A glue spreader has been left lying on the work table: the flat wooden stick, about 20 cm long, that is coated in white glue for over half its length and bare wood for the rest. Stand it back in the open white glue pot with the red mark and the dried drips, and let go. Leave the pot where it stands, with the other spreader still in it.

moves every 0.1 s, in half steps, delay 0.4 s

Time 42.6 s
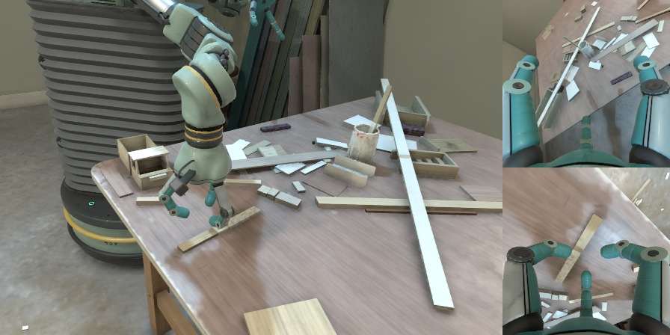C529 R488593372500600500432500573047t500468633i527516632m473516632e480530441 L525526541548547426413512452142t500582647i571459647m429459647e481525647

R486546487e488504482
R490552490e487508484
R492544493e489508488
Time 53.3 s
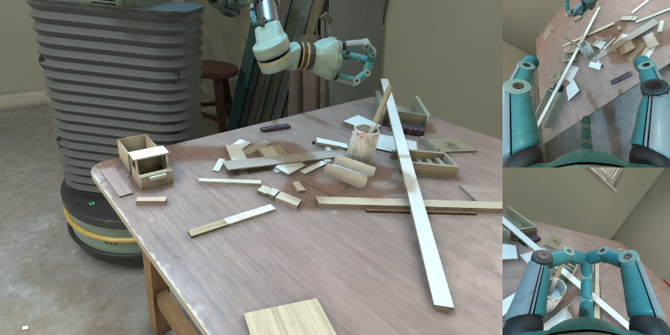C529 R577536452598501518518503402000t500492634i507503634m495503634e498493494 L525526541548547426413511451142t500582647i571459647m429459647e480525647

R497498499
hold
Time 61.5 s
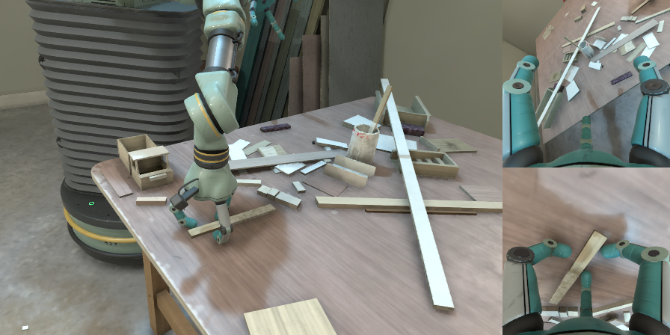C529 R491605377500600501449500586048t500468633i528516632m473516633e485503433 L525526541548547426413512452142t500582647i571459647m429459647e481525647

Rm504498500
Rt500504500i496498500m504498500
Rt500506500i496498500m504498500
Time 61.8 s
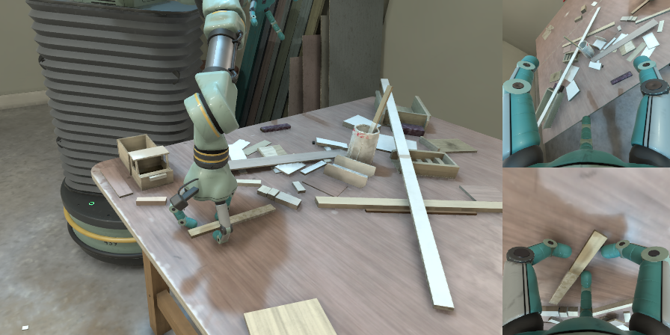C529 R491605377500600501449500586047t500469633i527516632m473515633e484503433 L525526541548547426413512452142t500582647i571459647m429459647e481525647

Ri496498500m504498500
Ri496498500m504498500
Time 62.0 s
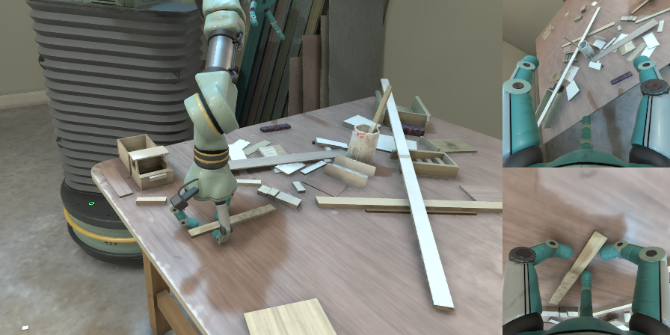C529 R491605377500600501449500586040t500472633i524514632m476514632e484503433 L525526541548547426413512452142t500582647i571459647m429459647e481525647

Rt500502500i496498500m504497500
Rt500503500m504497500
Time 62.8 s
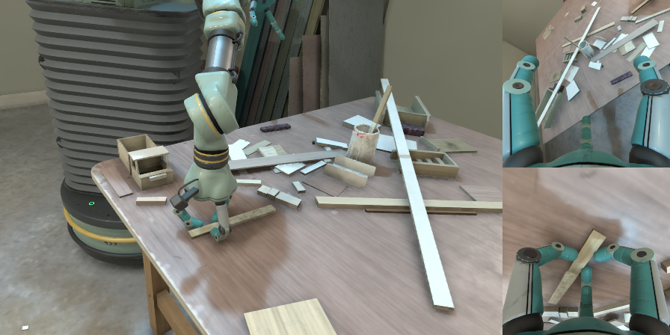C529 R491605377500600501449500586025t500476632i516510632m484509632e484503433 L525526541548547426413512452142t500582647i571459647m429459647e481525647

Rt500502500m500499500
Rt500504499i497498499m502498498
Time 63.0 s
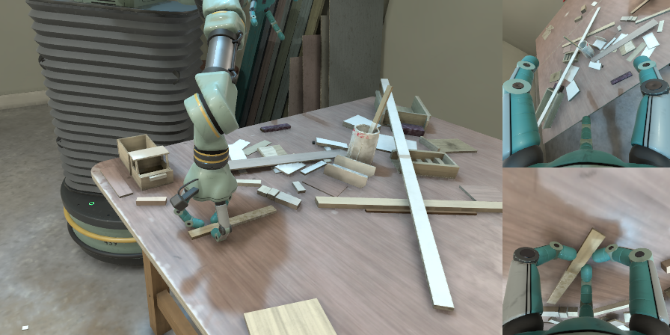C529 R491605377500600501449500586024t500475632i517510632m486508632e484503433 L525526541548547426413512452142t500582647i571459647m429459647e481525647

Rt500505499i496498498
Rm503497498
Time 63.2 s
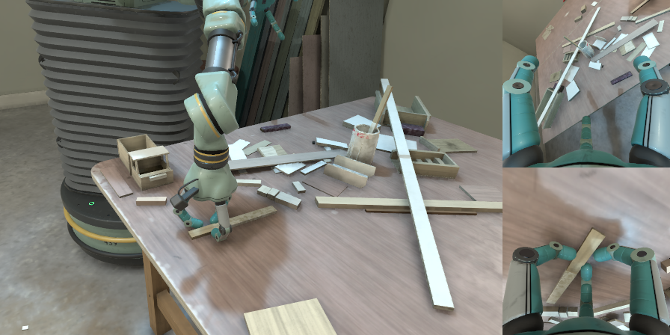C529 R491605378500600501449500586024t500475632i518510632m488507633e484503433 L525526541548547426413512452142t500582647i571459647m429459647e481525647

hold
Ri499499500
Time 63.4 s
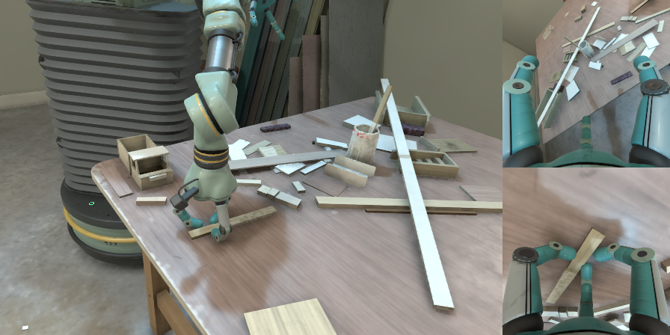C529 R491605377500600501449500586023t500476632i518510632m488508632e484503433 L525526541548547426413512452142t500582647i571459647m429459647e481525647

R497496504
R497492504
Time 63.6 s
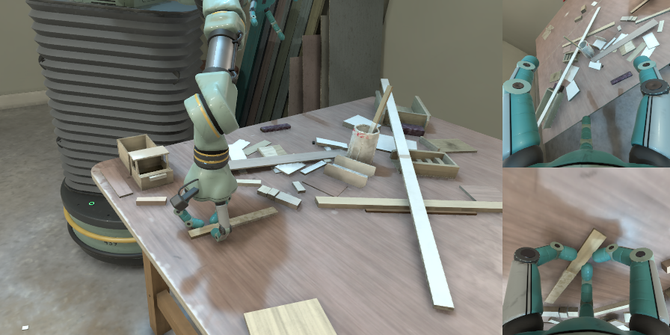C529 R491605377500600500449500586020t500477632i515509631m489508632e484503433 L525526541548547426413512452142t500582647i571459647m429459647e481525647

R497486502
R498478501
R498472501
R498468501i500499500m501496498
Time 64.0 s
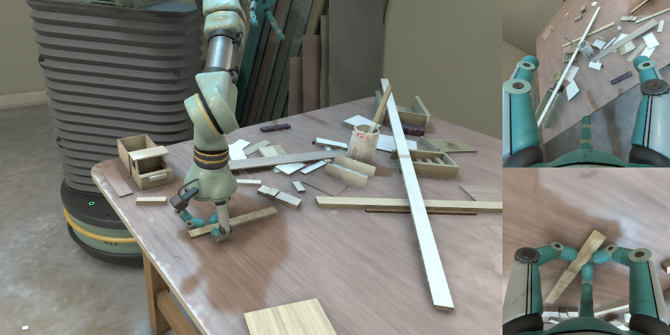C529 R490605377500600501449500586020t500477632i515509631m489508632e485503433 L525526541548547426413512452142t500582647i571459647m429459647e481525647

R498462501
R498458501
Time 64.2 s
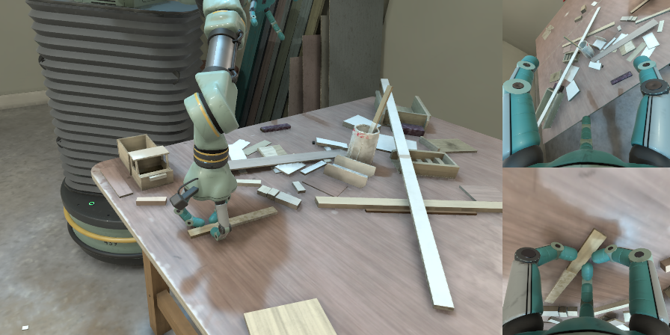C529 R490604378500600501449500586020t500477633i514509631m489508632e485502434 L525526541548547426413512452142t500582647i571459647m429459647e481525647

R498454501
R498454501
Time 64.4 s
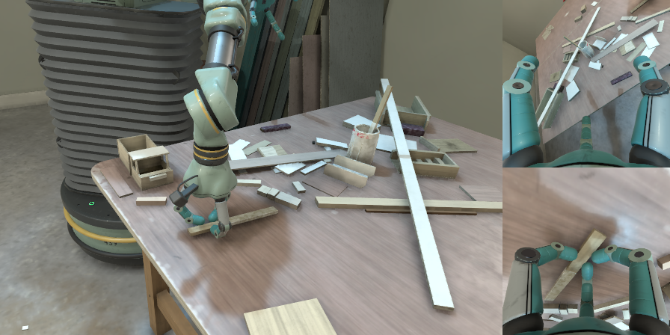C529 R490602378500600501449500586019t500477633i514509631m490508632e485500434 L525526541548547426413512452142t500582647i571459647m429459647e481525647

R498460501
hold
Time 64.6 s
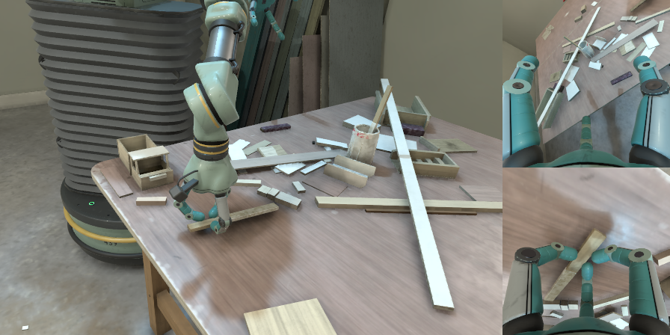C529 R490600378500600501449500586019t500477633i514509631m490508632e486498434 L525526541548547426413512452142t500582647i571459647m429459647e481525647

hold
hold
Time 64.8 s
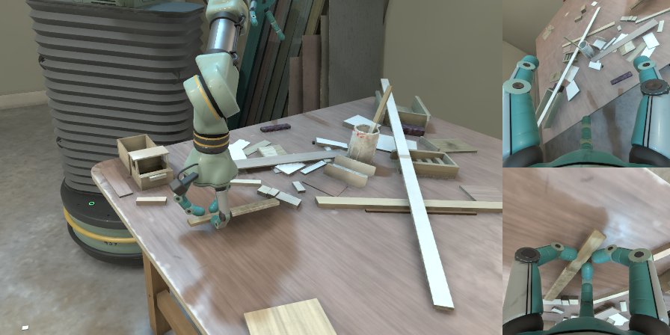C529 R490596378500600501449500586019t500477633i514509631m490508632e486495435 L525526541548547426413512452142t500582647i571459647m429459647e481525647

Rt500504498i501499500m500495498
hold
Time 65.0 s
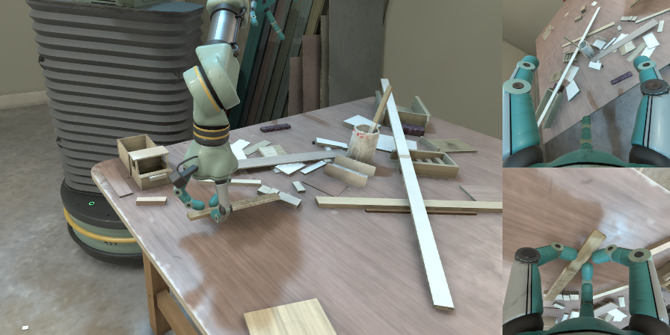C529 R490593378500600501449500586019t500477633i514509631m490508632e487493435 L525526541548547426413512452142t500582647i571459647m429459647e481525647

R498494501499498498500
R500480504496492493500
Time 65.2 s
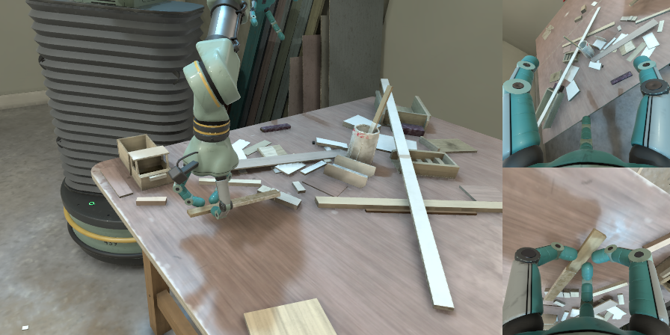C529 R490593378500600501449500586019t500477633i514509631m490508632e487493435 L525526541548547426413512452142t500582647i571459647m429459647e481525647

R505462509491482489500
R511444515489472484500e511436524
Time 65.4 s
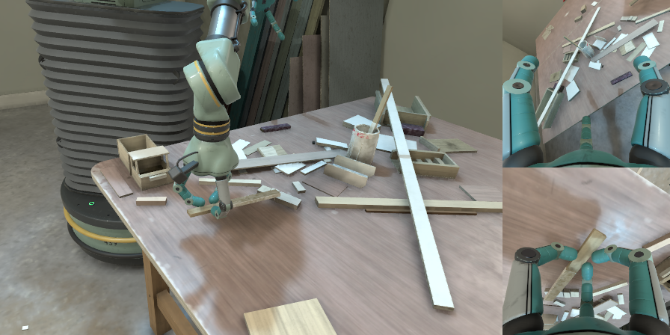C529 R490593378500600501449500586019t500477633i514509631m489508632e487493435 L525526541548547426413512452142t500582647i571459647m429459647e481525647

R516432521487464480500
R522428527484460479500
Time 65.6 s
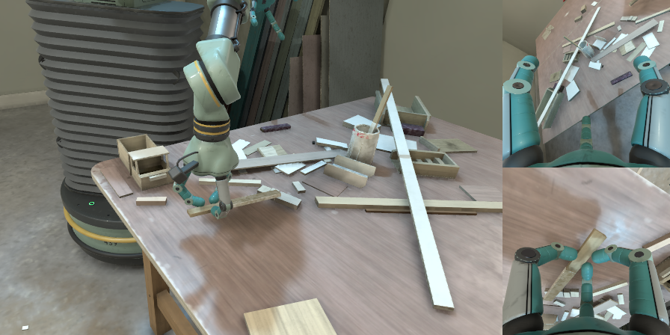C529 R490592378501600501448500586020t500477633i515509631m489508632e487492435 L525526541548547426413512452142t500582647i571459647m429459647e481525647

R525428532482458480500
R528430535480458481500
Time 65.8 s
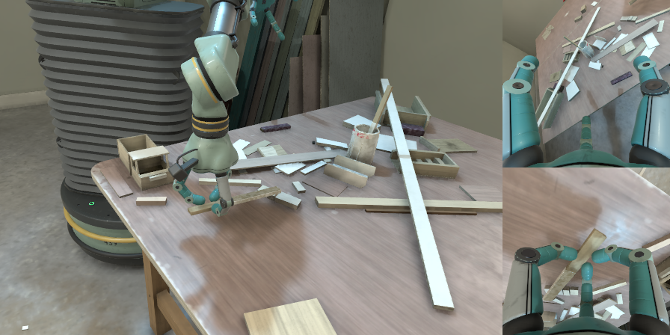C529 R491590378504600498444504583020t500477633i515509631m489508632e488488437 L525526540548547426413512452142t500582647i571459647m429459647e481525647

R532432537480456481500
R536434540479456482500
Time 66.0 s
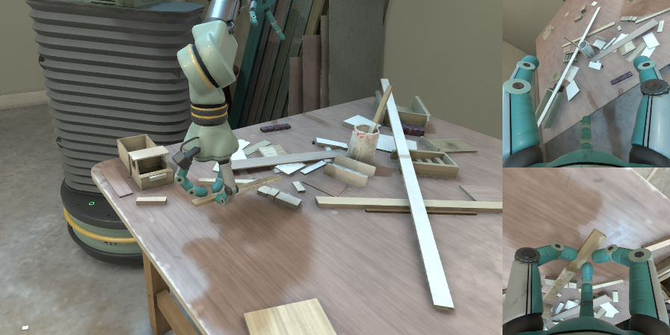C529 R493584380510599495437510577020t500477633i515509631m489508632e488481439 L525526541548547426413512452142t500582647i571459647m429459647e480525647

R539438542479456482500i502499501
R541440546477458483500
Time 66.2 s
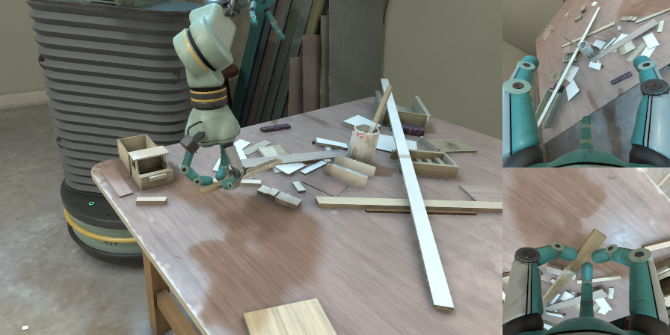C529 R495579382516598492429518568020t500477633i515509631m489508632e489475443 L525526541548547426413512452142t500582647i571459647m429459647e480525647

R542444547478458485500
R546446550476458486500
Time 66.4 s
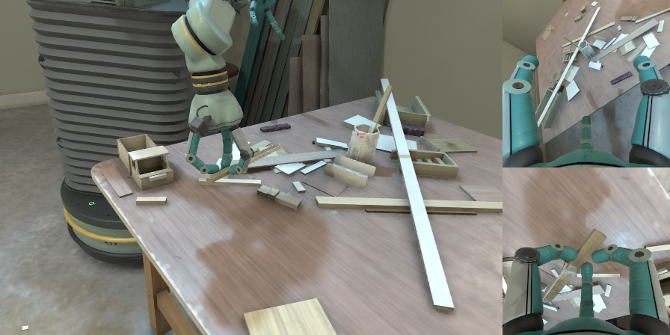C529 R498573385523597489422525558020t500477633i515509631m489508632e490471447 L525526541548547426413512452142t500582647i571459647m429459647e480525647

R549450551475456489500
R550452552474456487500
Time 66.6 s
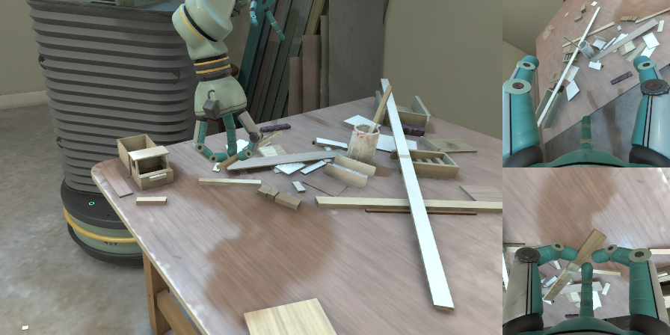C529 R501568388529595486418532547020t500477633i515509632m489508632e491467452 L525526541548547426413512451142t500582647i571459647m429459647e480525647

R549452551475456489500
R550454552474458487500
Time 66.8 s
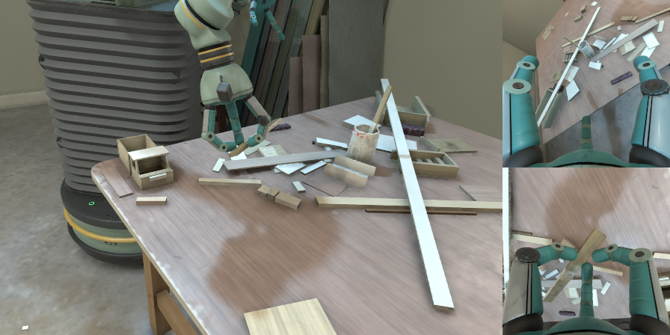C529 R505564392535592484414538535020t500477633i516509632m489508632e492464457 L525526541548547426413512451142t500582647i571459647m429459647e480525647

R550456552474458487500
R553460553474458487500
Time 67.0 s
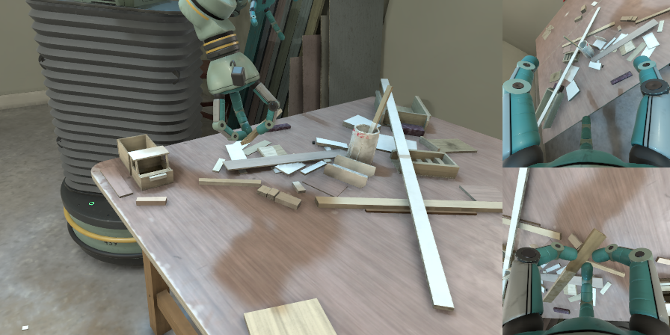C529 R509560396540590482412543521020t500477633i516509632m489508632e492462462 L525526541548547426413512451142t500582647i571459647m429459647e480525647

R553464553474458487500
R553466553474460487500
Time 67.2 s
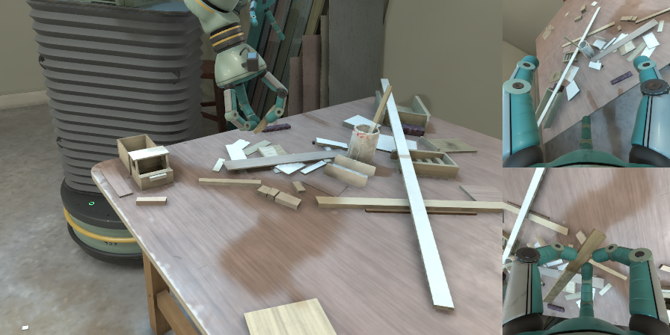C529 R513556401545587481412547507020t500477633i516509632m489508632e493461468 L525526541548547426413511451142t500582647i571459647m429459647e480525647

R553468553473460485500
R553468553473460485500
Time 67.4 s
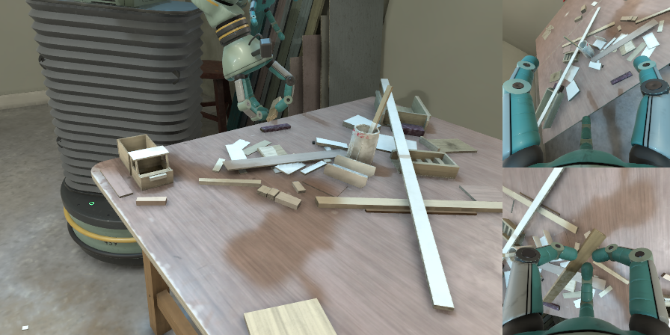C529 R518553405551584480414550493020t500477633i516509632m489508632e493460473 L525526541548547426413512451142t500582647i571459647m429459647e480525647

R552470551472460483500
R553472550471462482500
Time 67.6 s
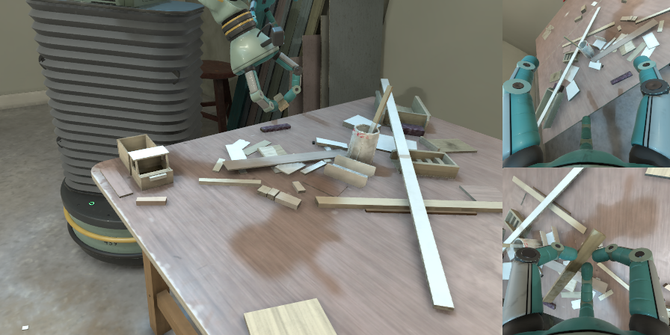C529 R522550409556581481417552480020t500477633i516509632m489508632e494461478 L525526541548547426413512451142t500582647i571459647m429459647e480525647

R555474549473462481500
R555476549472462479500
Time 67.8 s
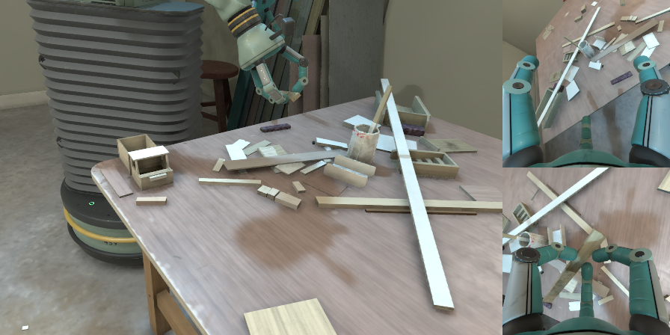C529 R527547414561577481422554467020t500477633i516509632m489508632e494461482 L525526541548547426413511451142t500582647i571459647m429459647e480525647

R554478548471464477500
R551480547473464476500
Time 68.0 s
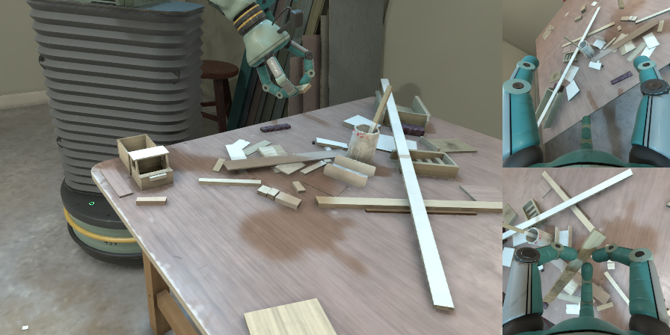C529 R531545418566573482429554455020t500477633i516509632m489508632e494462486 L525526541548547426413511451142t500582647i571459647m429459647e480525647

R550482545472466474500
R550482545472468474500i500499500m501496499
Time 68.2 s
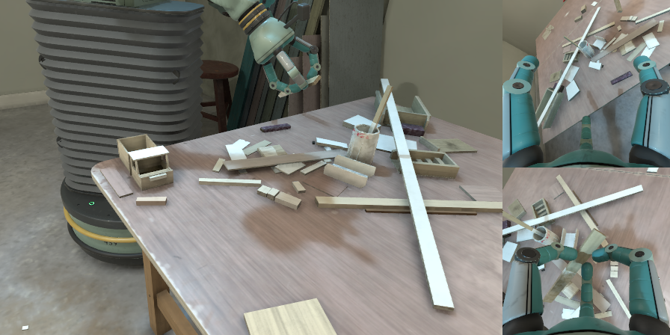C529 R536543422572568484437553443020t500477633i516509632m489508632e494463490 L525526541548547426413511451142t500582647i571459647m429459647e480525647

R551484542471468473500
R551486542470470471500
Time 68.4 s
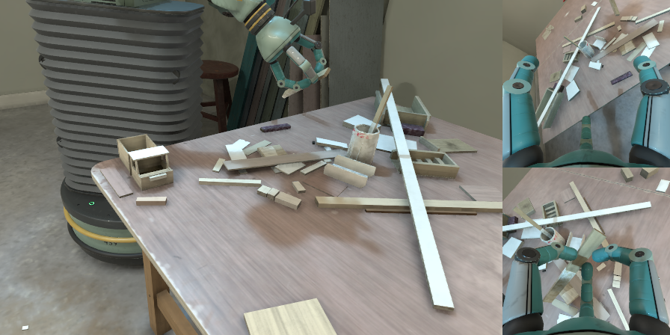C529 R540541426577562487447552433020t500477633i516509632m489508632e495465492 L525526541548547426413511451142t500582647i571459647m429459647e480525647

R552486540469470469500
R552488540471472468500
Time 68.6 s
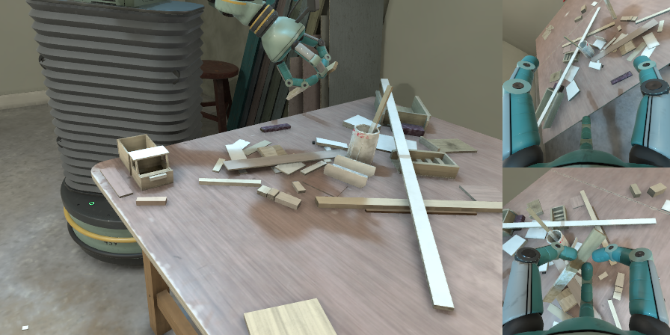C529 R545540430583556490457550425020t500477633i516509632m489508632e495467494 L525526541548547426413511451142t500582647i571459647m429459647e480525647

R552490540471474468500
R552492540470476466500
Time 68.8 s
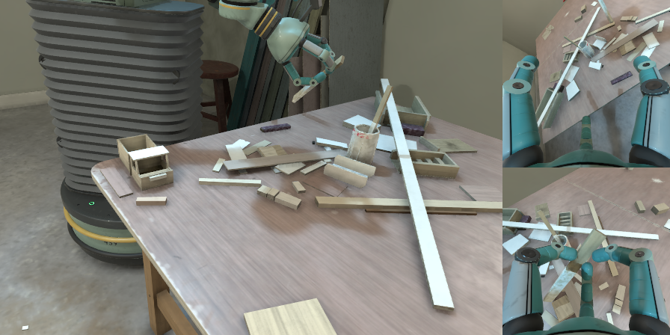C529 R549538434587549493468546417020t500477633i516509632m489508633e495470495 L525526541548547426413511451142t500582647i571459647m429459647e480525647

R553492537470476466500
R553494534469478465500
